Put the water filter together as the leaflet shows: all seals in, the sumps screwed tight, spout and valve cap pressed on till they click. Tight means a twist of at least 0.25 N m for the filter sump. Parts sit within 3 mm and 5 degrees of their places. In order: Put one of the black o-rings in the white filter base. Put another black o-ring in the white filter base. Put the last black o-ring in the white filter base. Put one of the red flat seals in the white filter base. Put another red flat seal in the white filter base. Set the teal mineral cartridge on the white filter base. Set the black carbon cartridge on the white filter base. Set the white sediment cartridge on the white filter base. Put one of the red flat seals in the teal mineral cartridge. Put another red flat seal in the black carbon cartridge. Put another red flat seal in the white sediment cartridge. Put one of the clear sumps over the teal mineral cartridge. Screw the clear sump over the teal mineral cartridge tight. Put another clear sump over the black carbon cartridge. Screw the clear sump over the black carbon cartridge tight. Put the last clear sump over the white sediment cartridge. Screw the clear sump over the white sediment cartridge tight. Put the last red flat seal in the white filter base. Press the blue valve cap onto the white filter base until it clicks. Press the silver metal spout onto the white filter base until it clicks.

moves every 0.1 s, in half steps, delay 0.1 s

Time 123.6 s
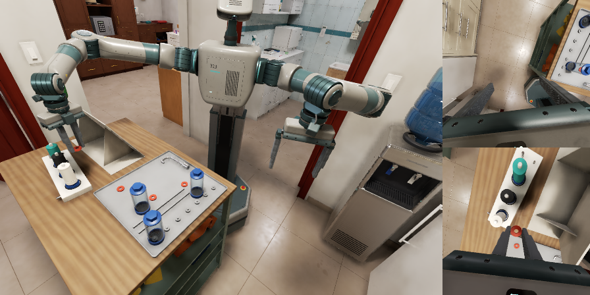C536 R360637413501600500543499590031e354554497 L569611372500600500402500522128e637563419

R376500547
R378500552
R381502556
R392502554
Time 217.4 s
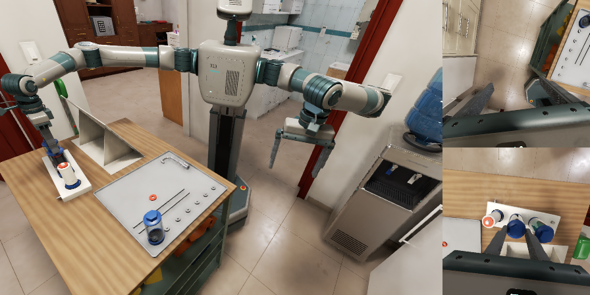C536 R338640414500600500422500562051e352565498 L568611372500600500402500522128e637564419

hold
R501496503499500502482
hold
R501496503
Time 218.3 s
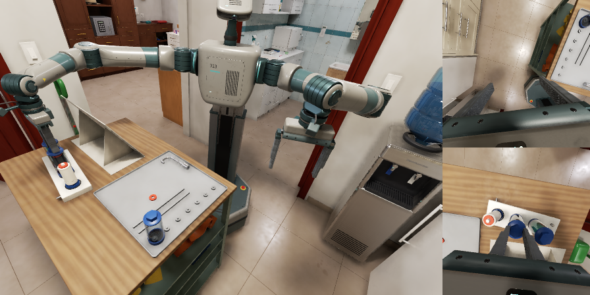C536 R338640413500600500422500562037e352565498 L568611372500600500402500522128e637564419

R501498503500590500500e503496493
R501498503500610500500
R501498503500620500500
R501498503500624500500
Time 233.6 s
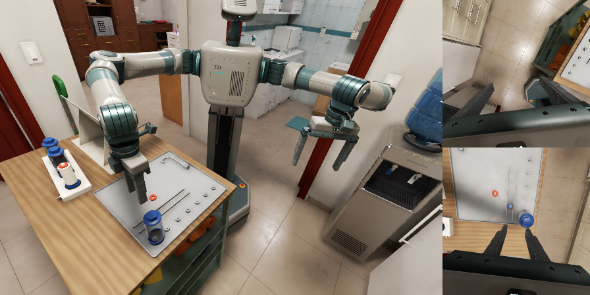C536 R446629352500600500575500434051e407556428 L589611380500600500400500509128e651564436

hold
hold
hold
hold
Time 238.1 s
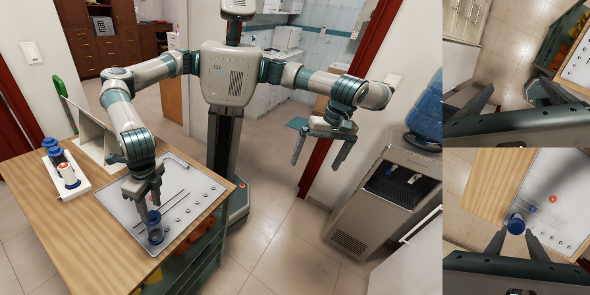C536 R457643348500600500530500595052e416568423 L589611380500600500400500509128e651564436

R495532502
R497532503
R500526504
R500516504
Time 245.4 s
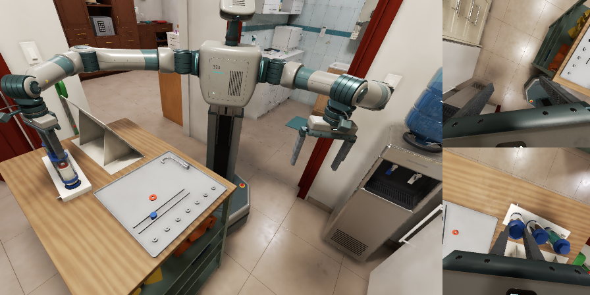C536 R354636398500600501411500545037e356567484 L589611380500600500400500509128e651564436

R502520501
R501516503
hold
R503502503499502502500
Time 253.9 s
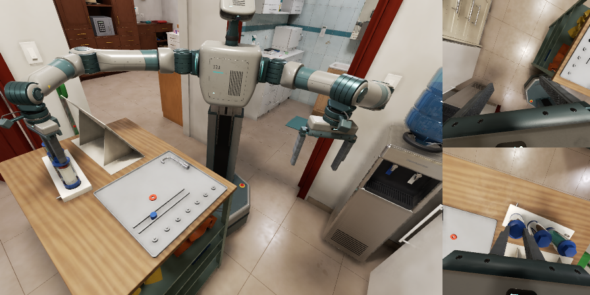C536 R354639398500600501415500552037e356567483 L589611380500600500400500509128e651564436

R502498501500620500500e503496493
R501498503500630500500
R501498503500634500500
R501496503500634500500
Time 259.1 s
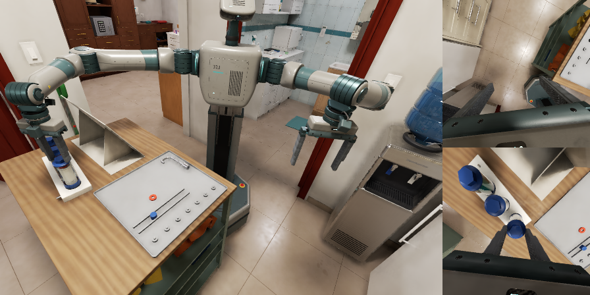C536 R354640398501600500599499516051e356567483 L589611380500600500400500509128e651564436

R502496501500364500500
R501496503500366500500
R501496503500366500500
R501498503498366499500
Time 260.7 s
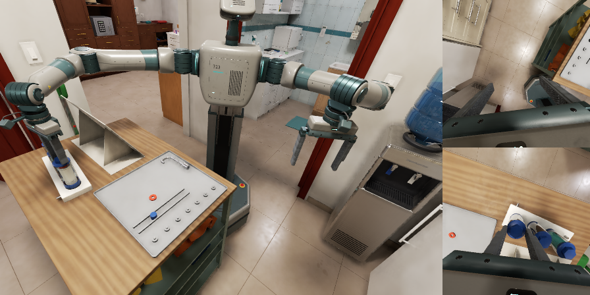C536 R354640398500600500411500545051e356567484 L589611380500600500400500509128e651563436

R504496502500500500482
hold
hold
hold
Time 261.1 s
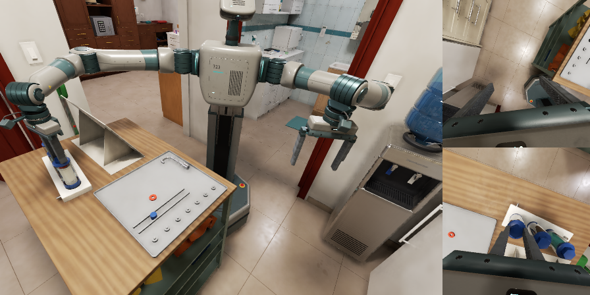C536 R354640398500600500411499545037e356567484 L589611380500600500400500509128e651563436

R501498503500502500500
R501498503500514500495
R501498503500532500500
R501498503500564500500
R504498502500590500500
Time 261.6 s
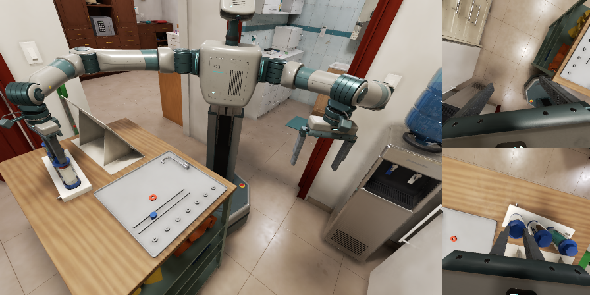C536 R354640398500600500416500554037e356567484 L589611380500600500400500509128e651563436

R504498502500610500500e503496493 Le495502496
R504498502500620500500
R504498502500624500500
R504498502500626500500
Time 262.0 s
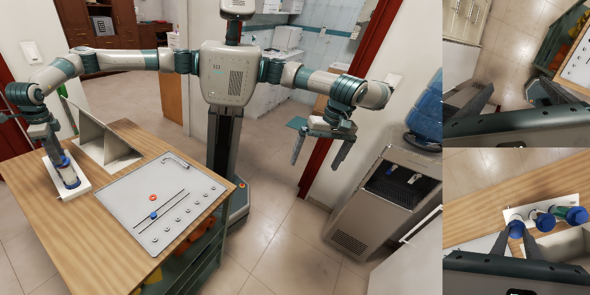C536 R354640398500600501466499594037e356567483 L589611380500600500400500509128e651564436

R504498502500626500500
R502498501500626500500e502496495 Le495502496
R502498501500626500500
R502498501500626500500
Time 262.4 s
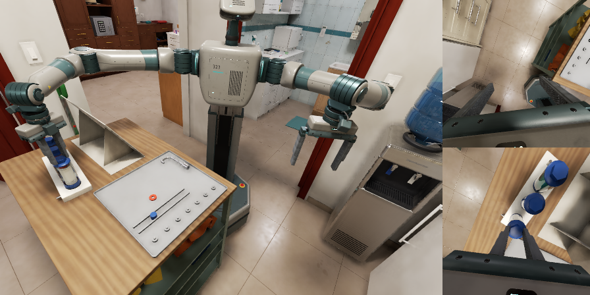C536 R354640398500600500539499592037e356567483 L589611380500600500400500509128e651564436

R502498501500626500500
R502498501500624500500
R502498501500624500500
R502498501500626500500e502496495 Le495502496
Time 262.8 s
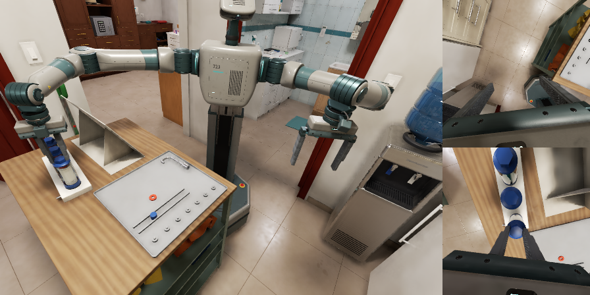C536 R354640398500600500594499533037e356567483 L589611381500600500400500509128e651564436

R502498501500626500500
R502498501499626502500
R502498501499626502500
R502498501499626502500
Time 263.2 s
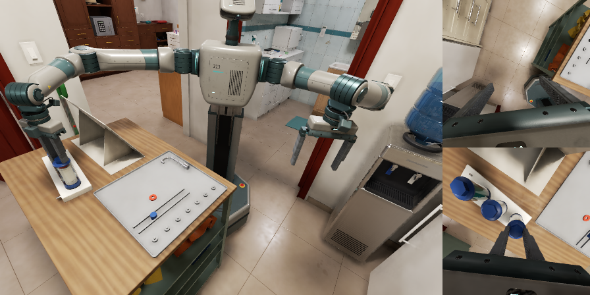C536 R354640398501600500592500460037e356567484 L589611380500600500400500509128e651564436

R504498502499626502500
R504498502500626500500e503496493
R504498502500626500500
R504498502500624500500
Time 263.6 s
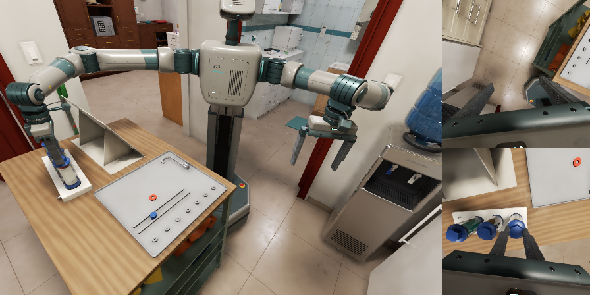C536 R354640398500600500548500412037e355567484 L589611381500600500400500509128e651564436

R504498502500622500500
R504498502500616500500
R504498502500602500500
R504498502500584500500
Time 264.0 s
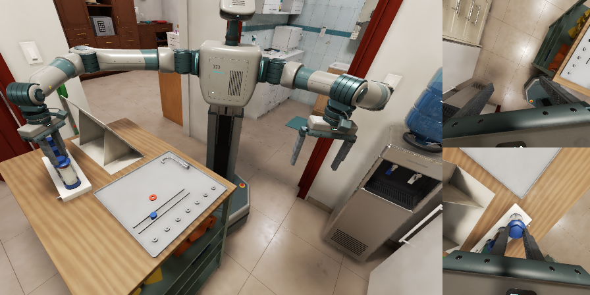C536 R354640398500600500472500404037e355567484 L589611380500600500400500509128e650564436

R504498502500560500500e504492491
R504498502500540500500
R504498502500522500500
hold
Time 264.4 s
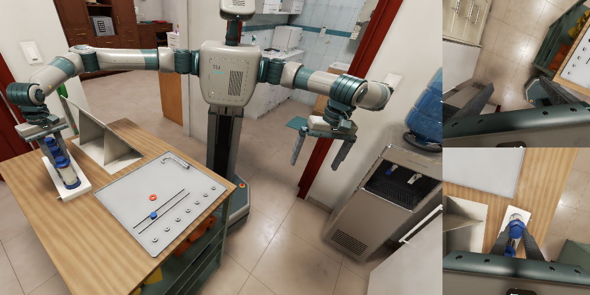C536 R354641398500600500445500416037e356566484 L589611380500600500400500509128e650564436

hold
hold
R504498502500500500514
hold
hold
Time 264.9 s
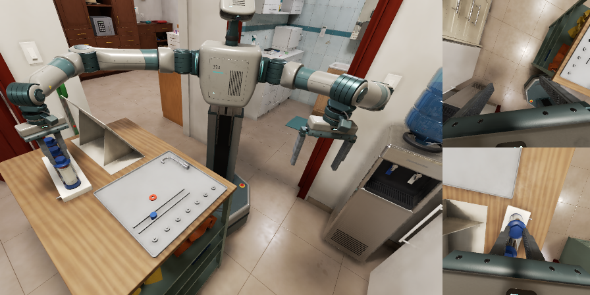C536 R354641398500600500444500417045e356566484 L589611380500600500400500509128e650564436

hold
R501498503500496500500
R501498503500484500500
R501498503500466500500
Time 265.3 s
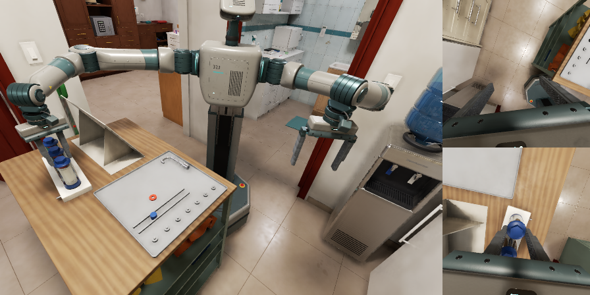C536 R354641398500600500445500417051e356566484 L589611380500600500400500509128e651564436

R502498501500436500500
R502498501500408500500
R502498501500386500500
R501498503500376500500
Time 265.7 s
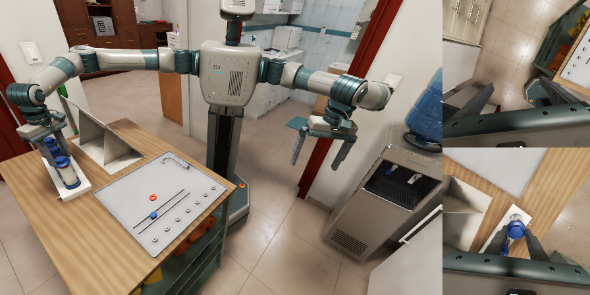C536 R354641398500600500490500400051e356566483 L589611380500600500400500509128e650564436

R501496503500372500500
R501496503500372500500
R501496503500372500500e503498493
R501498503500372500500
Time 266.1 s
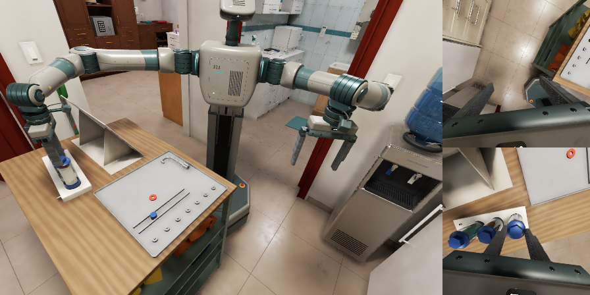C536 R354641398500600500561500421051e356567483 L589611380500600500400500509128e650564436

R501498503498372499500
R501498503498372499500
R501498503500372500500
R501496503500372500500e503500493
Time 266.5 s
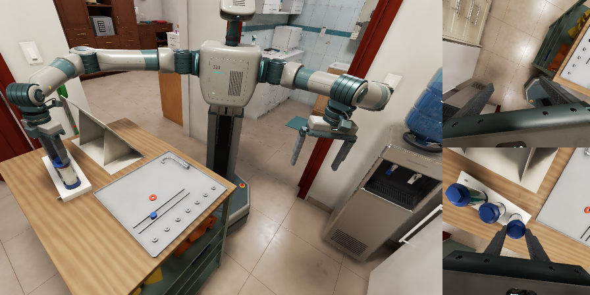C536 R354641398500600500599500485051e355567484 L589611380500600500400500509128e650564436

R501496503500372500500
R501496503500372500500
R501498503500372500500
R502498501500372500500e504500491
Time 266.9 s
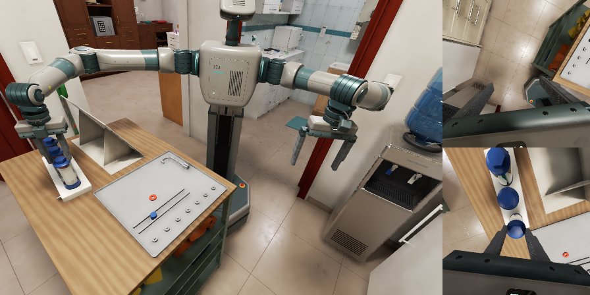C536 R354640398500600500582500558051e356567484 L589611380500600500400500509128e650564436

R502498501500372500500
R502496501500374500500
R501496503500376500500
R501498503500380500500
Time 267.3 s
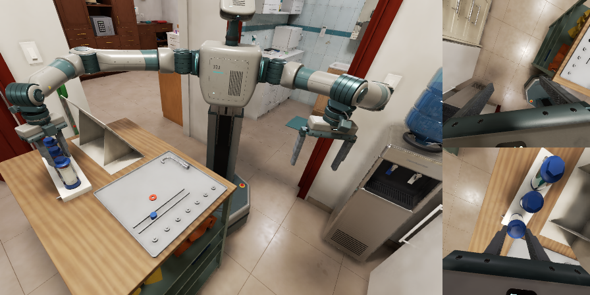C536 R354640398500600500520500598051e356567483 L589611380500600500400500509128e650564436

R501498503500394500500e503498493
R501498503500412500500
R501496503500438500500
R503498503500458500500
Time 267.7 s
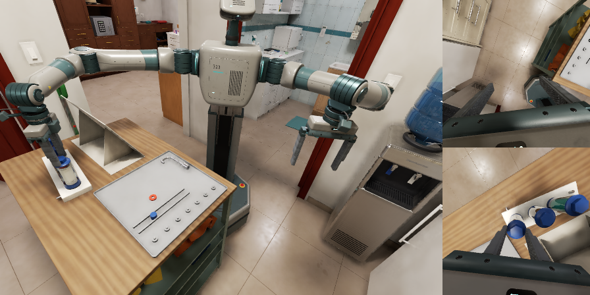C536 R354640398500600500469500595051e356567484 L589611380500600500400500509128e651564436

R501498503500478500500
hold
R501498503
R503498503500500500482
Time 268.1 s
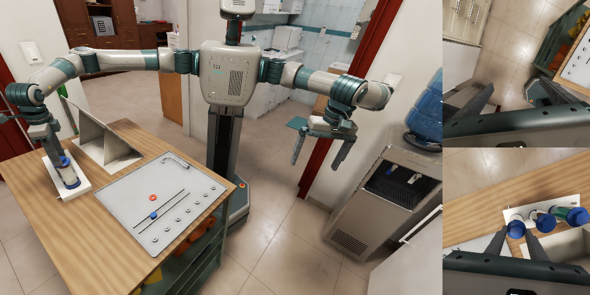C536 R354641398500600500456500590051e356567484 L589611380500600500400500509128e651564436

hold
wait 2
R501498503500504500495
R502498501500516500500
R504498502500534500500
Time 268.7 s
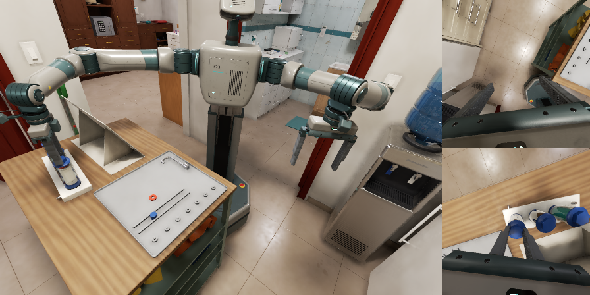C536 R354641398500600500456500590037e356567484 L589611380500600500400500509128e651564436

R504498502500564500500
R504498502500592500500
R504498502500614500500
R503498503500624500500e503496493
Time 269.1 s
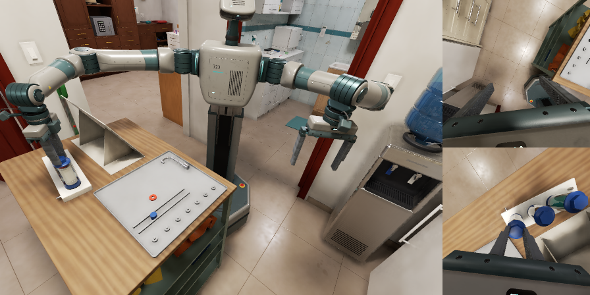C536 R354641398500600500495500600037e356568484 L589611380500600500400500509128e650564436

R503498503500626500500
R504498502500628500500
R502498501500628500500
R502498501500628500500
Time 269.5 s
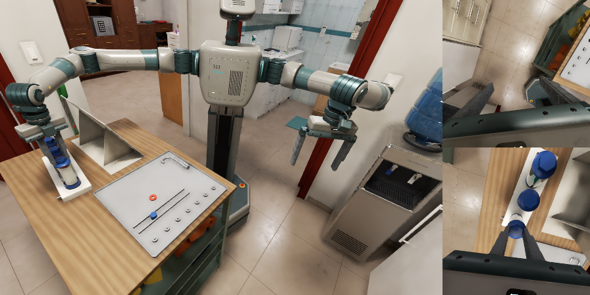C536 R354641398500600500565500576037e356567484 L589611380500600500400500509128e650564436

R502498501500628500500e504498491
R504498502500628500500
R504498502500628500500
R504498502500628500500
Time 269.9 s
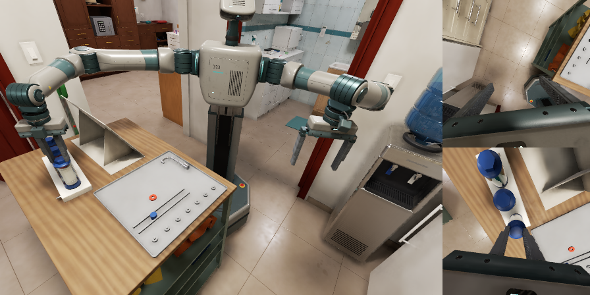C536 R354641398500600500599500511037e356567484 L589611381500600500400500509128e650564436

R504498502500628500500
R504498502500628500500e503496493
R502498501500628500500
R502498501500628500500
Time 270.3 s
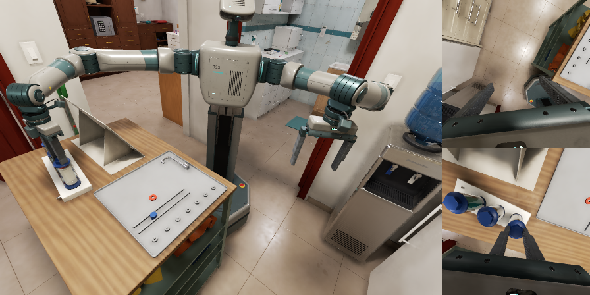C536 R354641398500600500579500439037e355567484 L589611380500600500400500509128e650564436

R504498502500628500500
R504498502500628500500
R504498502500626500500e503496493
R502498501500620500500
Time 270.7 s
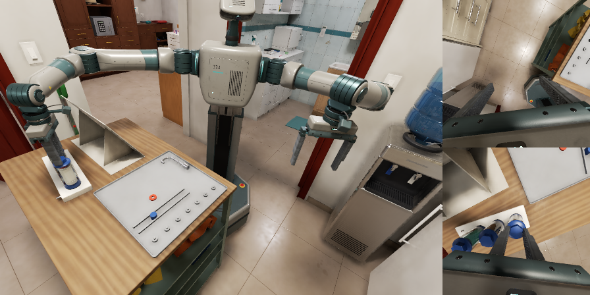C536 R354641398500600500516500401037e355567484 L589611380500600500400500509128e650564436

R502498501500606500500
R501498503500588500500
R501498503498566499500
R501498503500544500500
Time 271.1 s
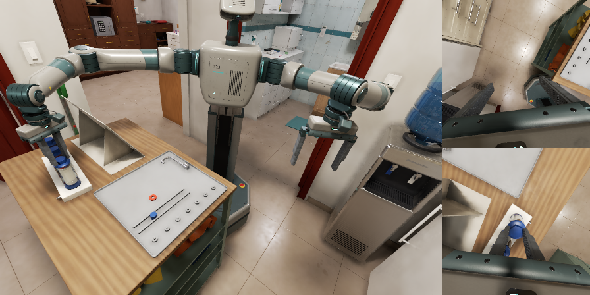C536 R354641398500600500462500407037e356566483 L589611380500600500400500509128e650564436

R501498503500526500500
hold
hold
hold
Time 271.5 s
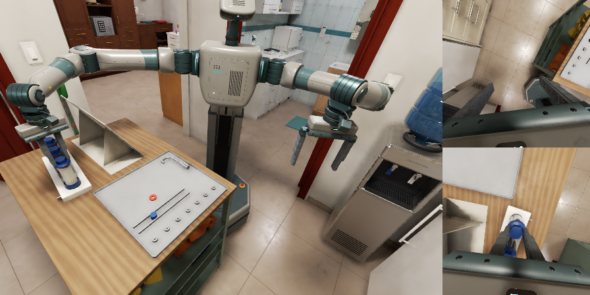C536 R354641398500600500445500416037e356567484 L589611380500600500400500509128e651564436

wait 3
R498498504
hold
hold
R498498504500502500514
hold
hold
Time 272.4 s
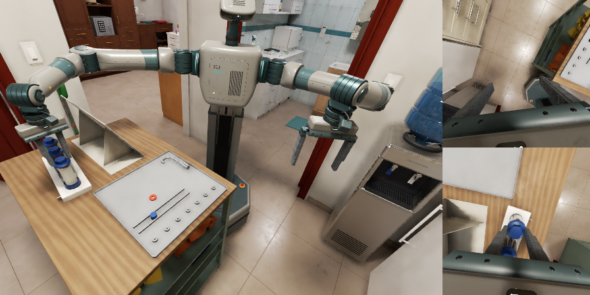C536 R354641398500600500445500417051e356567484 L589611380500600500400500509128e651564436

hold
R504496502
R502482501
R504466500
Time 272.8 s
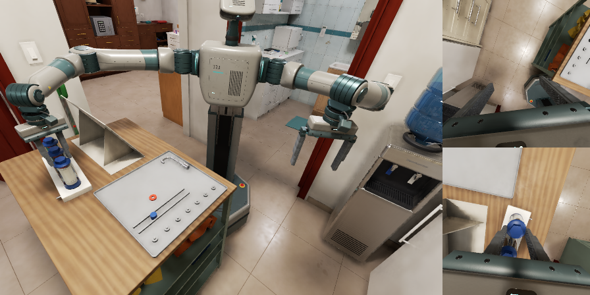C536 R354641398500600500444500417051e355566484 L589611380500600500400500509128e650564436

R515444500499494502500
R532434501500488500500
R554454498500474500500
R570484496500464500503e507490485
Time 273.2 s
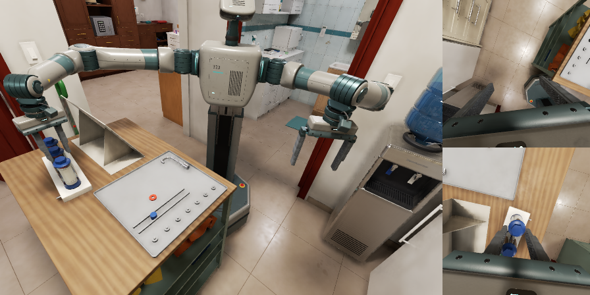C536 R357632398500600500448500415051e355564484 L589611380500600500400500509128e650564436

R583518496500456500500e508498477
R590534495500454500495
R592542495500454500500
R592544495500454500500
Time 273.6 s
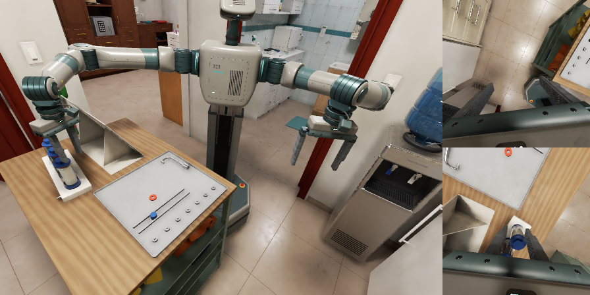C536 R372636397500600500474500403049e357564481 L589611380500600500400500509128e651564436

R590544495500454500500
R590542495501454498500
R593542494501454498500
R592540495501454498503
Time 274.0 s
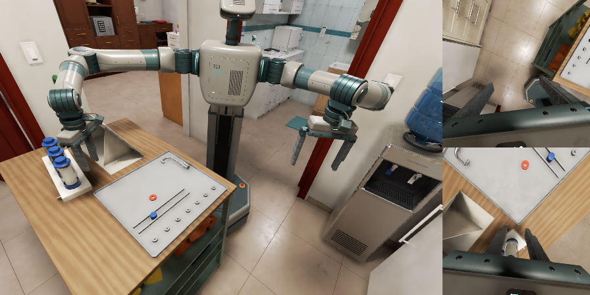C536 R386643396500600500498500400049e358566477 L589611380500600500400500509128e651564436

R592542495500454500500e525512454
R590540495498454499500e526508452
R592540495498454499500
R592538495498452499503
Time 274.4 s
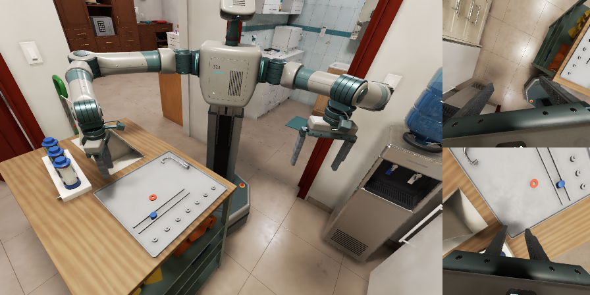C536 R401651395500600500525500403049e362568470 L589611380500600500400500509128e651564436

R592540495500452500503
R590542495500454500495
R591542493501454498500
R591540493501454498500
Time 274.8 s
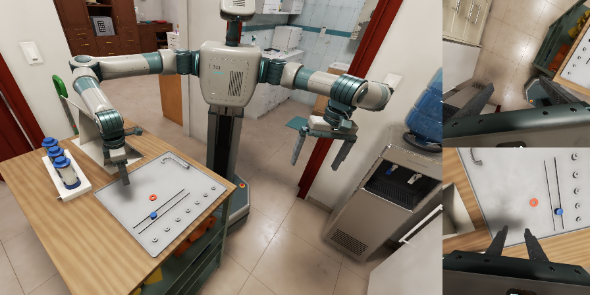C536 R417658394499600500551500414047e367571462 L589611380500600500400500509128e650564436

R589540496501454498500
R588540500498454499500
R580540499498458499500e545518450
R570538496498462499500e542518455
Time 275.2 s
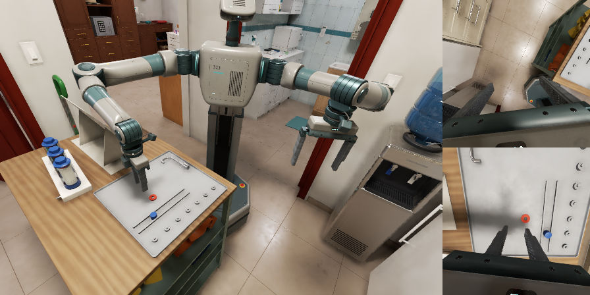C536 R434666393500600500575500434047e376576451 L589611380500600500400500509128e650564436

R547540497500476500500
R527542499
R511534500
R502518501
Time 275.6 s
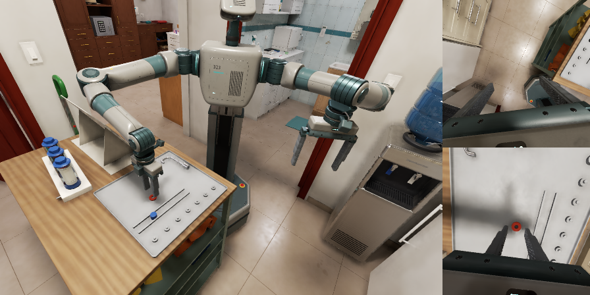C536 R440673392500600500582500442047e380579447 L589611380500600500400500509128e651564436

R501506503
hold
hold
hold
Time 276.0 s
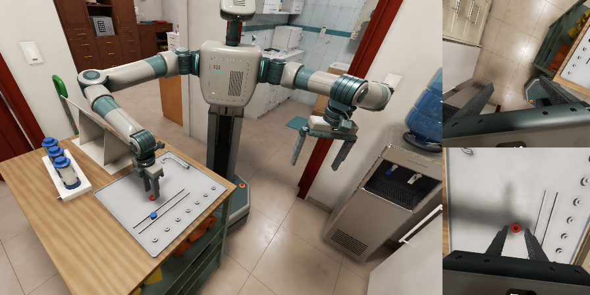C536 R441674392500600500582500442047e381580447 L589611380500600500400500509128e651564436

hold
hold
R499498502
R497498501
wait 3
R499510502
R498522504
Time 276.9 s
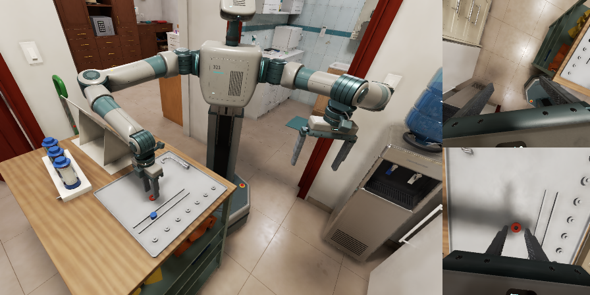C536 R440674392500600500582500442047e380580447 L589611380500600500400500509128e651564436

R498534504
R499534502
R499526502
R500514500
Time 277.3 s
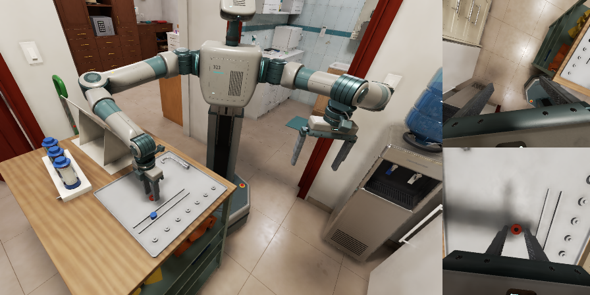C536 R440680392500600500582500442047e381583446 L589611380500600500400500509128e651564436

R500504500
hold
hold
R499498502500498500478
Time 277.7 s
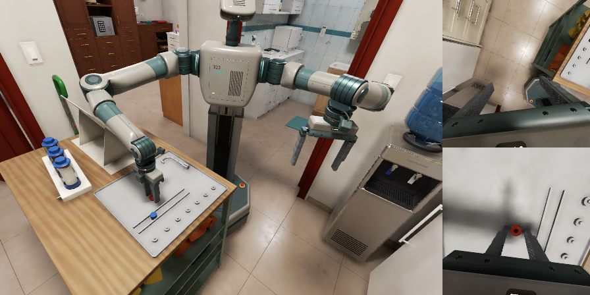C536 R440681392500600500582500442047e382584446 L589611380500600500400500509128e651564436

hold
hold
hold
R499492502
R499478502498500499492
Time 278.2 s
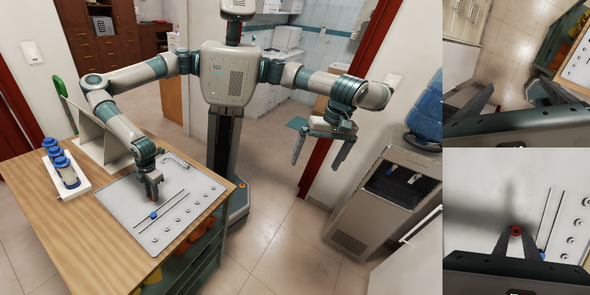C536 R440681392500600500582500443031e382584446 L589611380500600500400500509128e651564436

R501460503
R501446503
R501444503
R501456503
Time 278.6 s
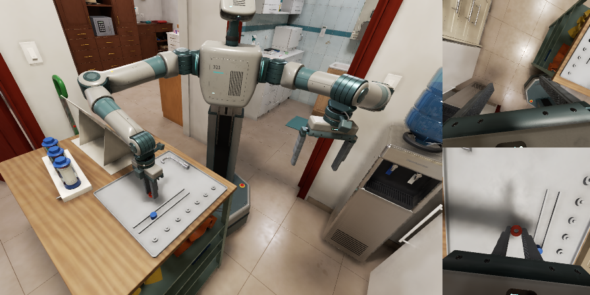C536 R440673392500600499582499443031e380580447 L589611380500600500400500509128e651564436

R502472501
hold
R499494502
hold
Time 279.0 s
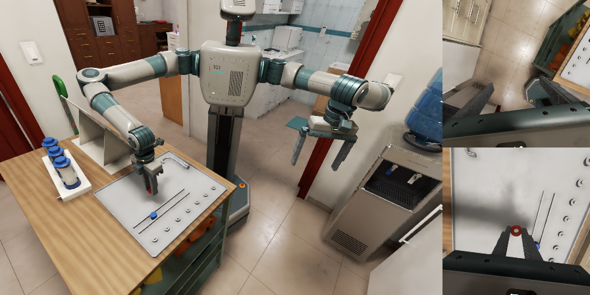C536 R441670392500600500582500443031e380578447 L589611380500600500400500509128e651564436

hold
R496484505e501488498
R487466505500496500500
R464438512500490500500
R440418521500482500500
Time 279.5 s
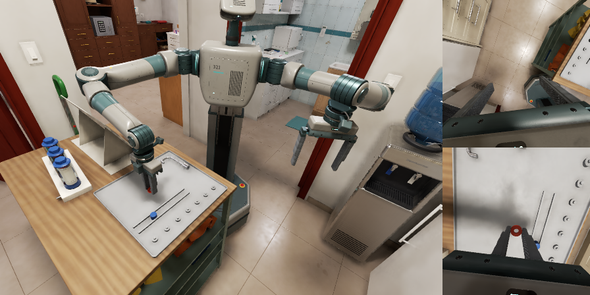C536 R439667392500600499583500444031e378575449 L589611380500600500400500509128e651564436

R423404529500476500500
R415400534502472501500
R414398536502472501500
R415396534502472501500
